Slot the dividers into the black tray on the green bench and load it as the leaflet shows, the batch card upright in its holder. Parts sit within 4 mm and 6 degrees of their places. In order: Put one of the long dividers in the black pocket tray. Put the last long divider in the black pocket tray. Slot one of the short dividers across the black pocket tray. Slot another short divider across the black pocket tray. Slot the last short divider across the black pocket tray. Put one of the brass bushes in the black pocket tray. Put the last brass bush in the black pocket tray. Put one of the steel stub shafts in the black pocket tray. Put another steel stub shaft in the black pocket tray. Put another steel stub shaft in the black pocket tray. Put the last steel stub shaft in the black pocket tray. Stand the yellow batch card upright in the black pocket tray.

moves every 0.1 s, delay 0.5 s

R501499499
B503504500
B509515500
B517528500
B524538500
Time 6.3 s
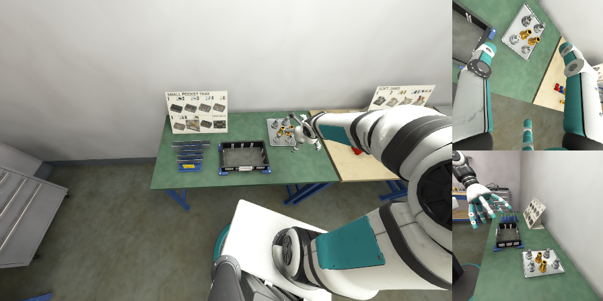C558 R596643362530582549593487466158t500410647i585472647m553573647r447573647l415472647e560527254

B528544501
B528545501
R501500499 B525539500
B519529500
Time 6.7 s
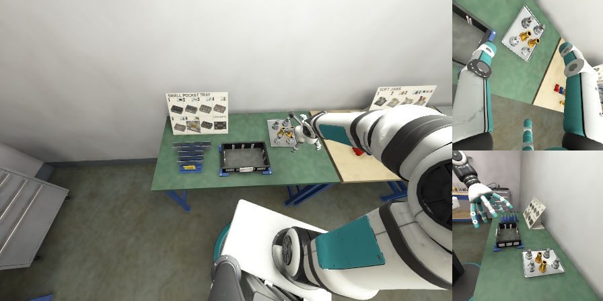C558 R595643363529582549593487466158t500410647i585472647m553573647r447573647l415472647e558528256

B510516500
hold
hold
hold
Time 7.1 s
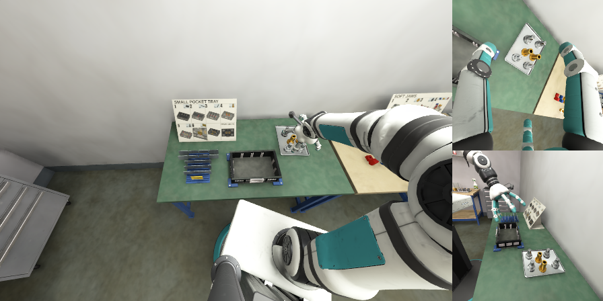C558 R596643362530582549593486466158t500410647i585472647m553573647r447573647l415472647e562527251

hold
hold
hold
hold
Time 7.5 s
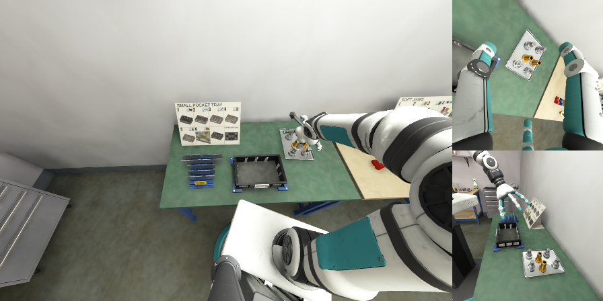C558 R596643361530582549593487466158t500410647i585472647m553573647r447573647l415472647e560527253

hold
R495500504498497499500t500503500i497501500m498497500r502497500l503501500
R488501512496493498500t500507500i493502500m496494500r504494500l507502500
R480502520495489496500t500509500i491503500m495492500r505492500l509503500
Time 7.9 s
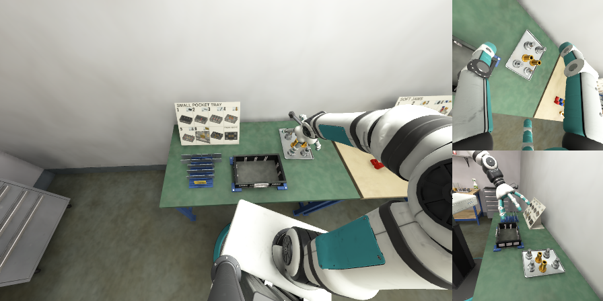C558 R596643362530582549593486466158t500410647i585472647m553573647r447573647l415472647e560527254

R473502525493487495500t500510500i491503500m494492500r506492500l509503500
R469503527492485495500t500509500i491503500m494492500r506492500l509503500
R466504527492484496500t500507500i490503500m494492500r506492500l510503500
R464505525492484496500t500505500i490503500m494492500r506492500l510503500
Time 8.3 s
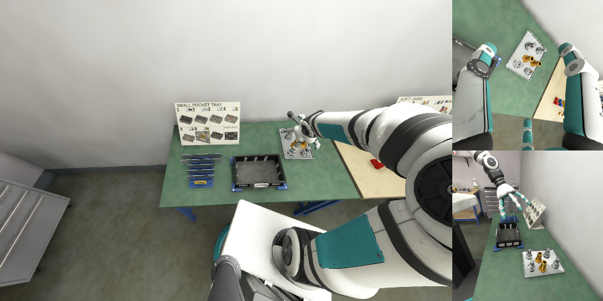C558 R594643364529583548594485469158t500412647i583473647m551571647r449571647l417473647e559528255

R462506522492484496500t500505500i490503500m494491500r506491500l510503500
R460507520493483497500t500506500i490504500m493491500r507491500l510504500
R459507518493483497500t500507500i490504500m493491500r507491500l510504500
R457508515493484497500t500508500i489504500m493491500r507491500l511504500
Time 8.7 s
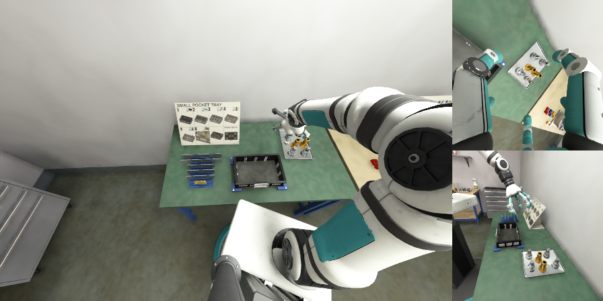C558 R579645376525586544597474495131t500426647i570477647m543559647r457559647l430477647e559530267

R455509513493484497500t500509500i489503500m494491500r506491500l511503500
R455509511493483498500t500509500i489503500m494491500r506491500l511503500
R454509509493483498500t500508500i489503500m493491500r507491500l511503500
R453509506493483498500t500509500i489504500m493491500r507491500l511504500
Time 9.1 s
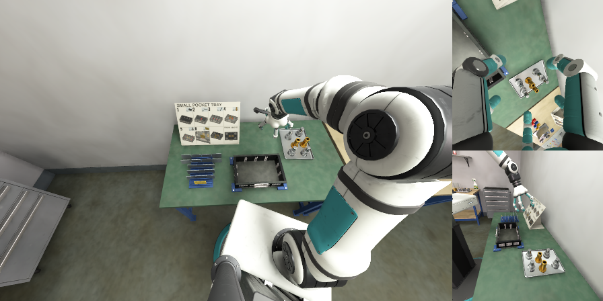C558 R564648385521590539593470519111t500432647i559481647m536550647r464550647l441481647e556533275

R453510504493483499500t500510500i489504500m493490500r507490500l511504500
R453510502493483499500t500511500i489504500m493490500r507490500l511504500
R452511499493483499500t500511499i489504499m493490499r507490499l511504499
R451511497493483499500t500511499i489504499m493491499r507491499l511503499
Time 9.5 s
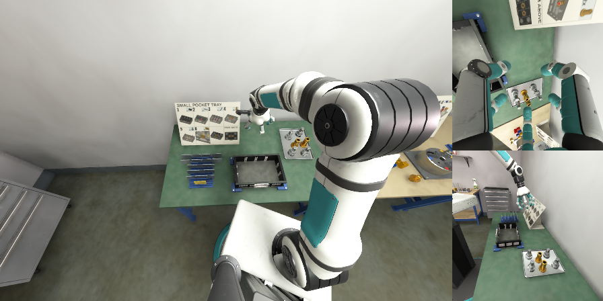C558 R541653391516593533582469548083t500444647i544485647m528538647r472538647l456485647e548539287

R451511495493483500500t500510500i492502500m496495500r504495500l506502500
R452511492493482500500t500511500m497496500r503496500l505501500
R453511490493482500500t500511500i496501500m497496500r503496500l505501500
R452511488494483500500t500508500i499500500m499499500r501499500l502501500
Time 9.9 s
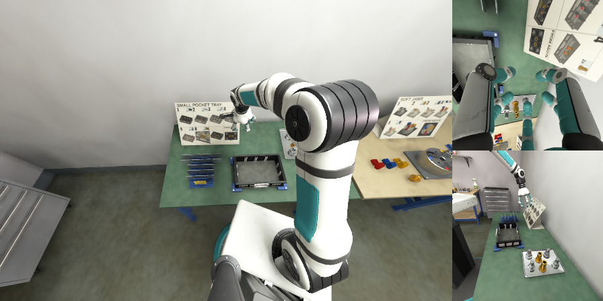C558 R522658392511596526568473568059t500456647i533489647m520527647r480527647l467490647e543543292

R452511486494483501500t500506497i487504495m493490495r507490495l512504495
R453511483493483501500t500501500i498501500m499499500r501499500l501501500
R455511481494483501500t500502501
R458510481495484501500t500506498i493502496m496494496r504494496l507502496
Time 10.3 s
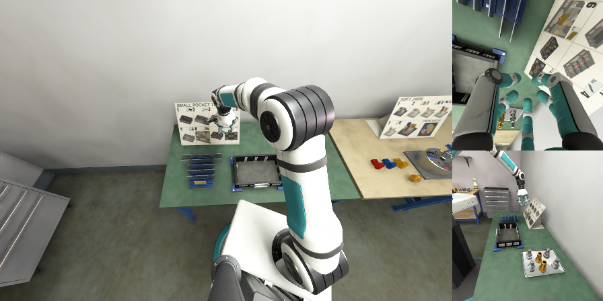C558 R500663390507598518547481586038t500470647i524492647m515520647r485520647l476492647e534550297

R463508482495485501500t500500501i502499501m501502501r499502501l498499501
R470507484495487501500t500501500i501500500m500500501r500500501l501500500
R476506487496490501500t500498502i506498503m503505503r497505503l495498503
R482504490497493501500
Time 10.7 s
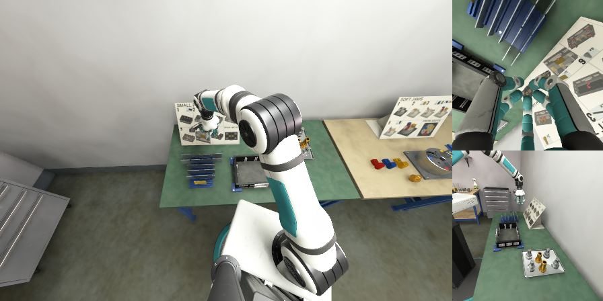C558 R479669383503600509522490597025t500476646i518494645m511515645r489515645l482494645e524557300

R489502493498496501500
R494500495499498501500i501500500
R497500497r499500500
hold
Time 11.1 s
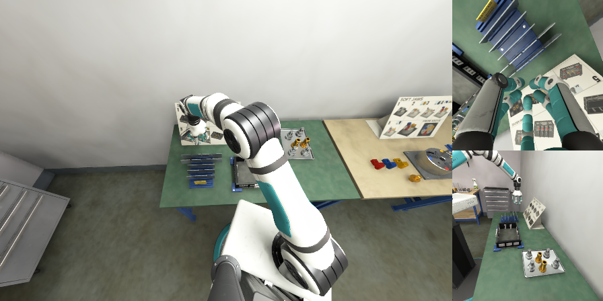C558 R462673376501600502500498600025t500478646i519494646m511516646r489516646l482494646e515564301

hold
hold
hold
R501498498
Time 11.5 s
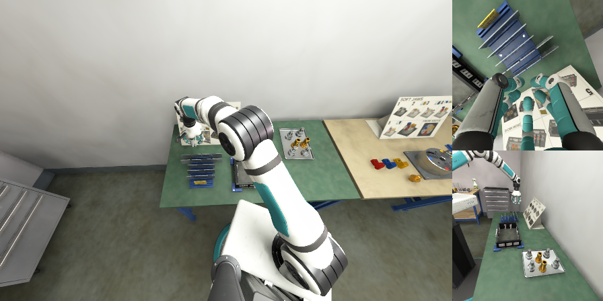C558 R458674374500600500495500600028t500478647i521493647m512518647r488518647l480493647e514565301

R501497497500499500500
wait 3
R501500499
R501505498e499508500
R501512498e499515500
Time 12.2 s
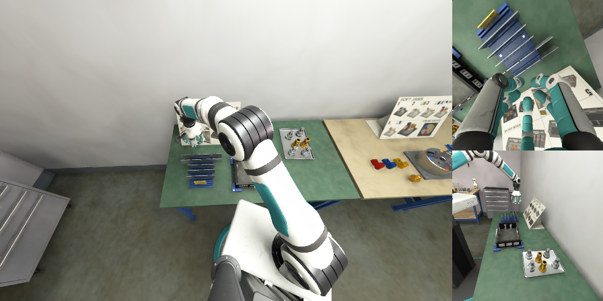C558 R458674374500600499495501600028t500478647i521493647m512518647r487518647l480493647e514565301

R501519498e499521501
R501523499e498524502
R501523499e498524502
R501520499e498522501
R501518498e499521500
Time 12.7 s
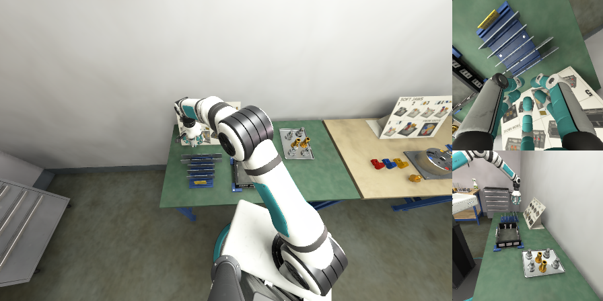C558 R458674373500600500495500600028t500478647i521493647m512518647r487518647l480493647e514565301

R501518498e499521500
R500517499e499521500
R500517499e499521500
R501518498e499522500
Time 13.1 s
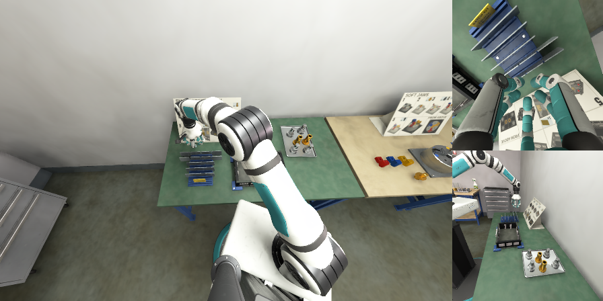C558 R459676373500600499495501600028t500478647i521493647m512518647r487518647l480493647e514566301

R501519498e499522500
R501516499e499521500
R500510499e500517499
hold
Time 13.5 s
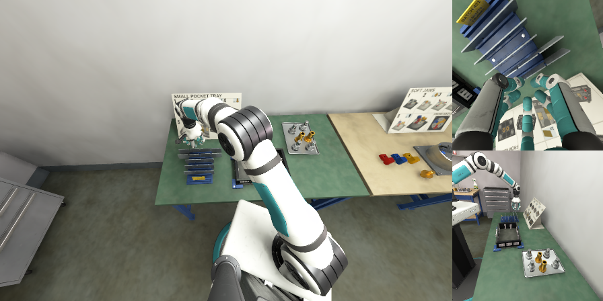C558 R458676373500600500495500600028t500478647i521493647m512518647r487518647l480493647e513566301

hold
hold
hold
hold
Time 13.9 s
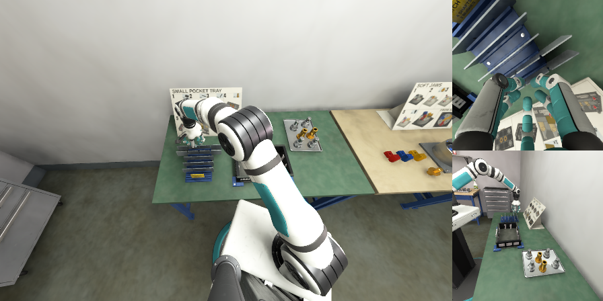C558 R459675373500600499495501600028t500478647i521493647m512518647r487518647l480493647e514565301

Rt500510501i504499500m501500500l495499500
hold
Rt500512499
Ri502499500
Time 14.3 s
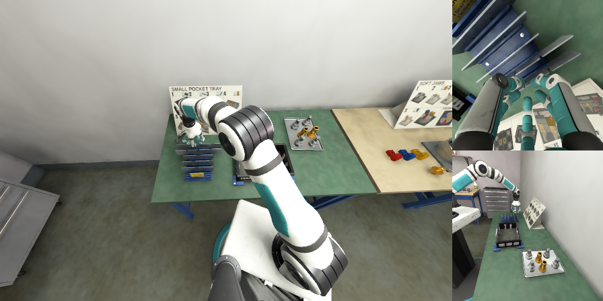C558 R458674373500600499495501600028t500478647i521493647m512518647r487518647l480493647e514565301

hold
hold
hold
hold
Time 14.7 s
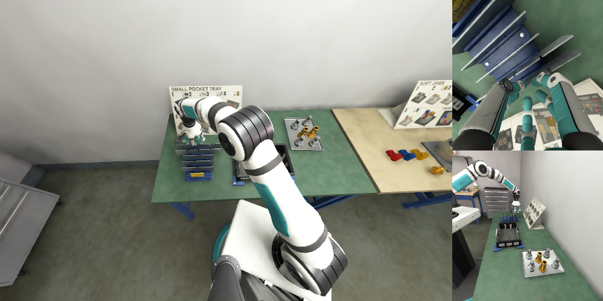C558 R458674373500600499495501600023t500486648i524492646m513518647r487518647l476492647e514565301

hold
R501508501501501500500
R500517504
R500517503
R500512500
R501510498
R501510498
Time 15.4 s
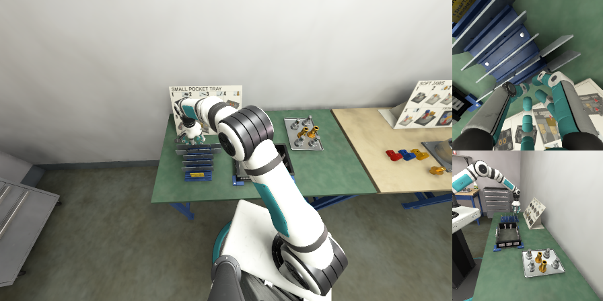C558 R458674373500600499495501600019t500492647i525492647m513518647r487518647l475492647e514565301

R501507499
R501504499
hold
hold
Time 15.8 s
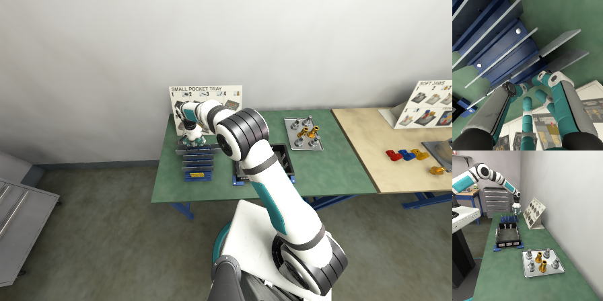C558 R458681375500600500496500600019t500492647i525492647m513518647r487518647l475492647e512569303

hold
Rt500504500i497501500m498497500r502497500l504501500
Ri495501500m497496500r503496500l505501500
Ri495502500m497496500r503496500l505502500
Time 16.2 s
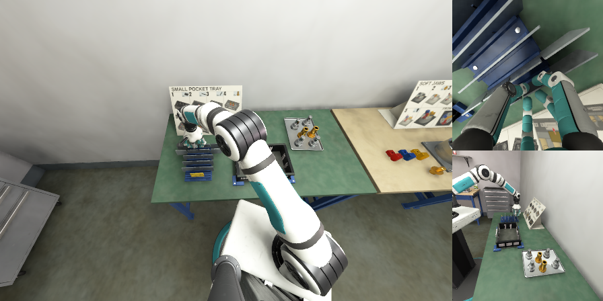C558 R458684375500600500496500600019t500492647i525492647m513518647r487518647l475492647e512571304

Ri495502500m496495500r503496500l505502500
Ri495502500m496495500r503496500l505502500
Ri495502500m496495500r504495500l506502500
Ri495502499m499499499r504495499l506502499
Ri495502500r501499499l506502500
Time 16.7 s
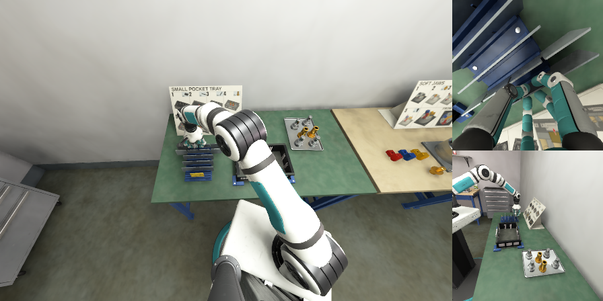C558 R458685375500600500496500600012t500495647i522493647m511515647r489515647l478493647e512571304

Ri495502500l506502500
Ri495502499l506502499
Ri493502499r500499499l504501498
Ri493502499l503501498
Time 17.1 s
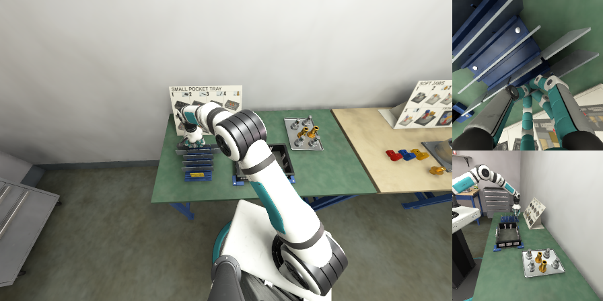C558 R458684375500600500496500600006t500495647i517495647m508512648r492512648l484495647e512571304

hold
Ri490503500
Rt500508496i485505492m494490494r507490494l513505493
Rt500516490i475508481m487481486r513481486l524508484
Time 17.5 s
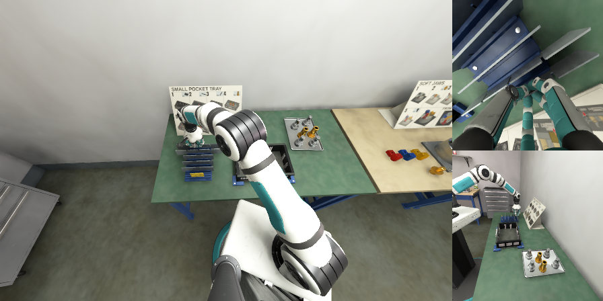C558 R458685375500600500496500600007t500495647i514495648m508513647r492512647l487495648e512571304

Rt500521484i468511470m483475478r517475478l531510476
Ri469510473
Rt500519486m485477480
hold
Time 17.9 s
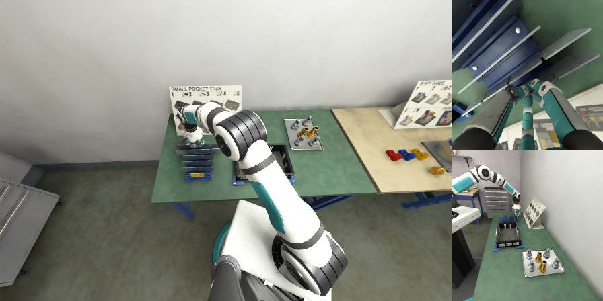C558 R458685375500600500496500600007t500495647i512496650m508513647r492513647l487495648e512571304

hold
R500488499
R500476499
R501462498
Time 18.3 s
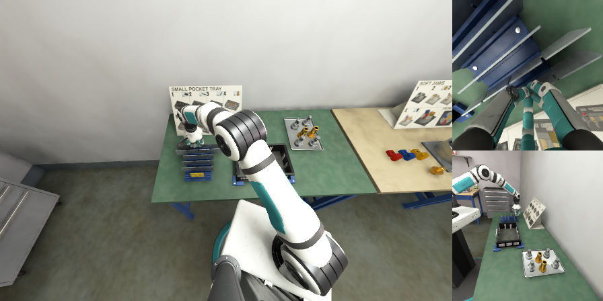C558 R458685375500600500496500600002t500498645i510497648m506511646r494511646l490497646e512571304

R503453498
R513452496
R525457493
R538470491500500499500
R548484489
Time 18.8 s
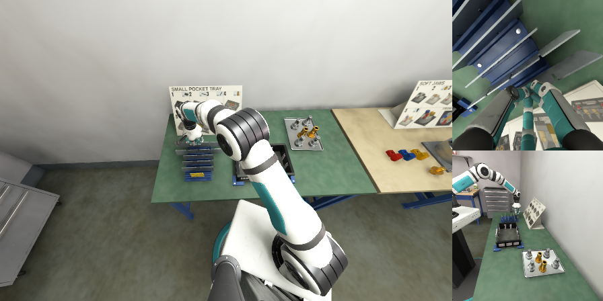C558 R458678375500600500496500600002t500498645i510497648m506511646r494511646l490497646e513568303

R552494488499500498500r514476480
R553498487
R553499487
R553499487500500498500
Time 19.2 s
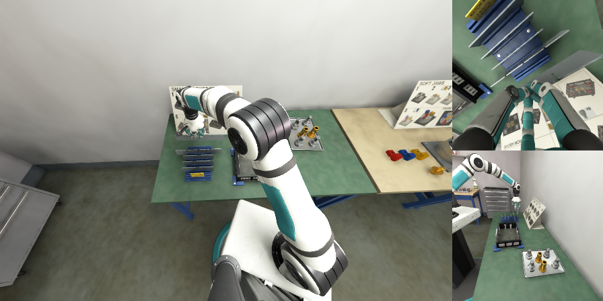C558 R466659373500600501496499600002t500498645i510497648m506511646r494511646l490497646e519557297

R553499487
R552499487500500498500
R552498487
R552498488500499498500t500519486m486476481
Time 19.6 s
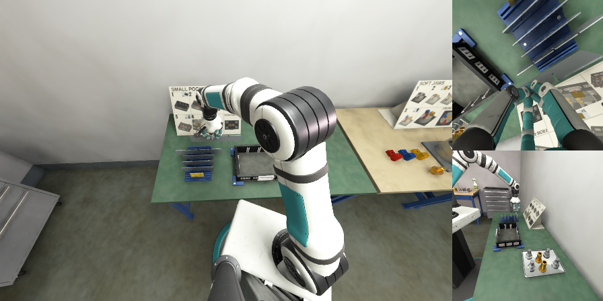C558 R488657368502600500495500600002t500498645i510497648m506511645r494511646l490497646e530546291

R553499488
R552501488
R547503488500500498500
R542505489
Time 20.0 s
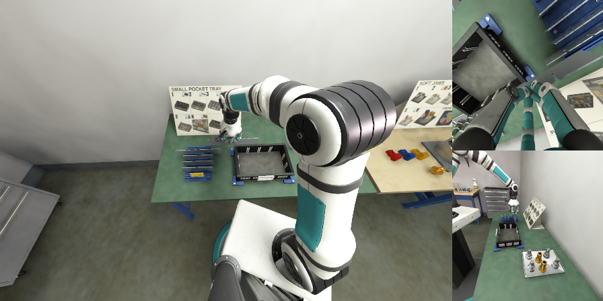C558 R511657363503600500495500600002t500498645i510497648m506511645r494511646l490497646e540539284

R534507491
R526509493
R516510495
R508509497500500499500
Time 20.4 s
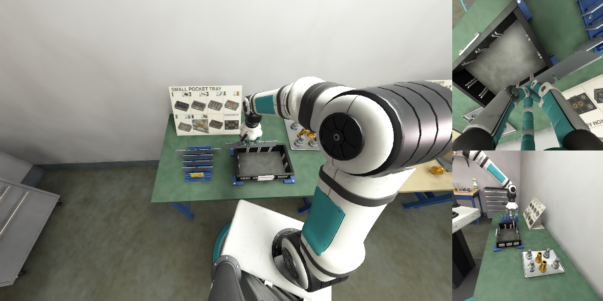C558 R534657359505600500494500600002t500498645i510497648m506511646r494511646l490497646e548535279

R503506498
R501503499
hold
hold
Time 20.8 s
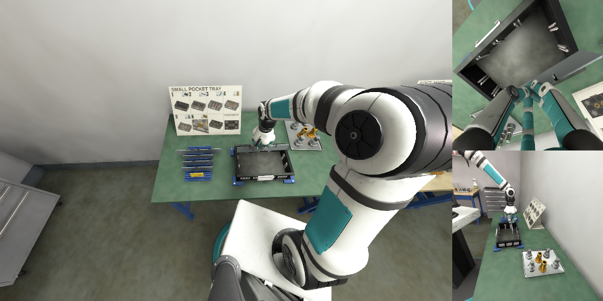C558 R547661356506600500494500600002t500498645i510497648m506511646r494511646l490497646e553534277

hold
hold
hold
Rm487476481r513475480
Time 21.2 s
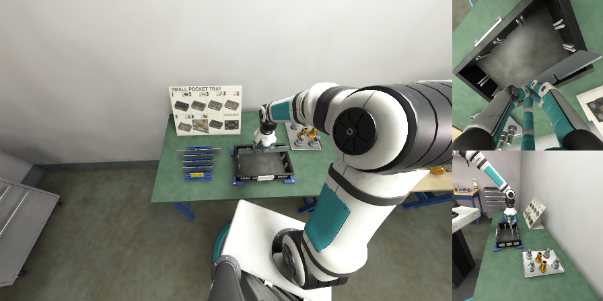C558 R549664355507600500494500600002t500498645i510497648m506511646r494511646l490497646e553534279

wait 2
R501503498500500499500
R501507499500501498500
R501509499
R500509499
R499507498
R498504498500500501500
R499503499500500502500
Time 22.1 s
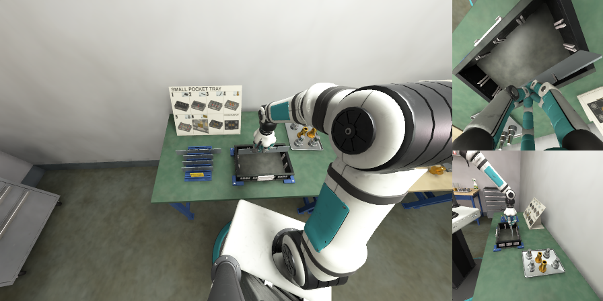C558 R549666356508600500495500600002t500498645i510497648m506511646r494510646l490497646e553535280

R502504499500500503500
R503505499500500504500
R502505498500500503500
R502507499500500502500
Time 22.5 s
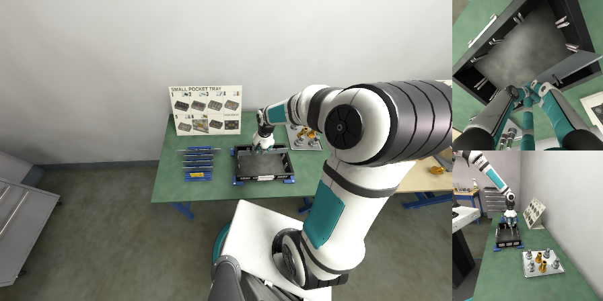C558 R548669355508600500495501600002t500498645i510497648m506511646r494510646l490497646e552536282

R502509499
R501512499
R501515498
R501515499
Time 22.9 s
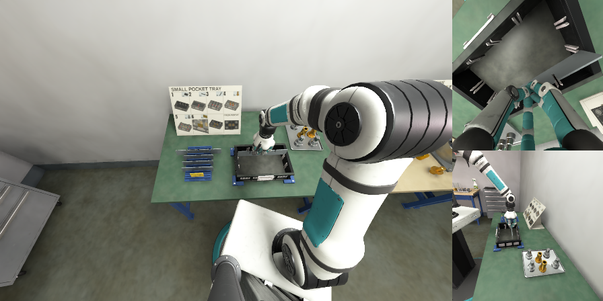C558 R549671355504600499495501600002t500498645i510497648m506511646r494510646l490497646e553537283

R500514499
R500514499
R501514498
R501511499
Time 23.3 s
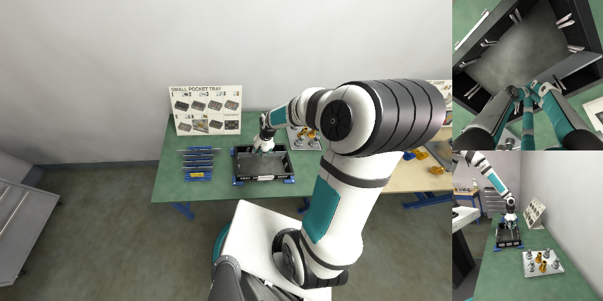C558 R549676356502600499495501600002t500498645i510497648m506511646r494510646l490497646e553538286

R500507498
R500503498
Rt500520485m488476481r512475480
R501500499
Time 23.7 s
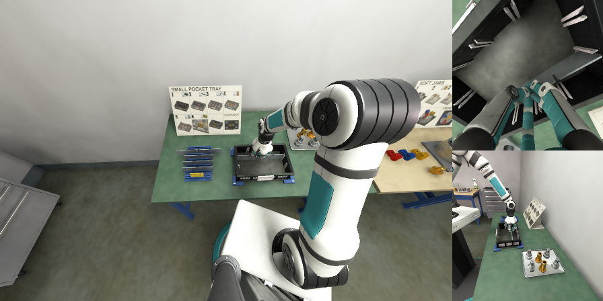C558 R549683355503600499495501600002t500498645i510497648m506511646r494510646l490497646e553541291

hold
Rt500515489i476507482m490482487r510481486l522507484
Rt500505497i491503495m497493496r503493496l508503495
Rt500499500i501500500m500501500r499500500l499500500
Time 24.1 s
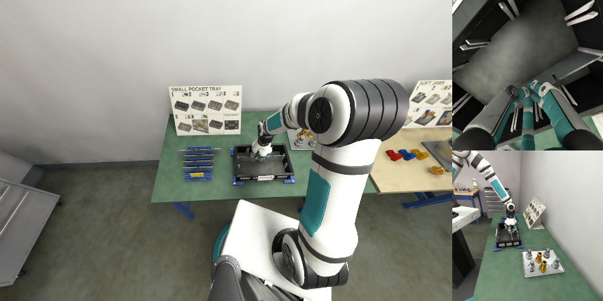C558 R549686355503600499495501600002t500498645i510497648m506511646r494510646l490497646e553543293

hold
Rm500500499r500500499
R501499499t500499500i499501499m501500500r500500499l501501499
Rt500497500i501500499m502501500r498502500l499500499
R500497499t500491500i504499498m505505500r495505500l496499499
R500495499t500485501i506498498m508509500r492508500l493498499
R501487499t500485501i507498498m508509500r493508500l492497499
R501478498t500491501m504505501r496504501l494498500
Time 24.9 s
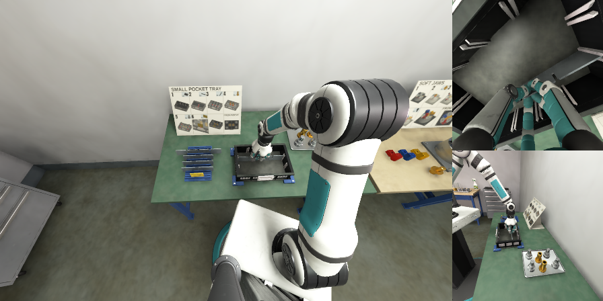C558 R549686355503600499495501600006t500496646i513496649m507513646r493512646l487496648e553543294

R499465498i503499500m501501501r499501501l498499501
R495456500m499499500r501499500
R481459502m499498500r502498500l501500500
R466469503m498498500r502498500
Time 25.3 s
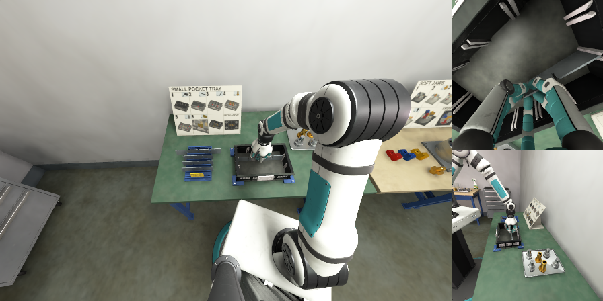C558 R549685355503600499495501600020t500487646i516495647m512517646r489517646l484495646e553542293

R455483505m498497500r502498500
R451494505500500501500r501498500
R449500505
R449500505
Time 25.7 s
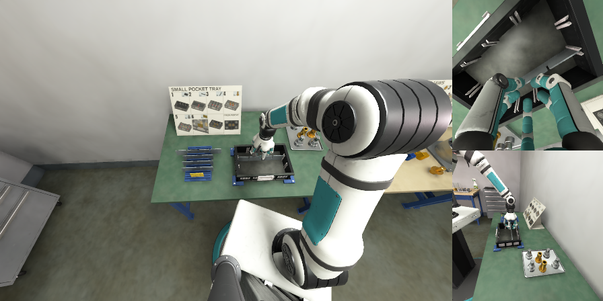C558 R548671356502600500495500600033t500478647i521493646m515521647r485521647l478493647e553537284

R449501505
R449501505
R449502505500500502500
R449501505
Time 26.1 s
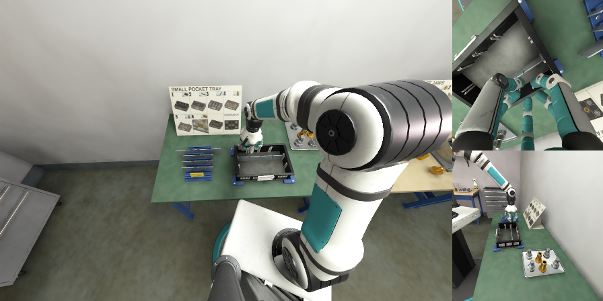C558 R530663358503600500495501600029t500478647i521493647m513519647r487519647l479493647e548536281

R449501505
R449502504
R449504505
R451507505501499501500
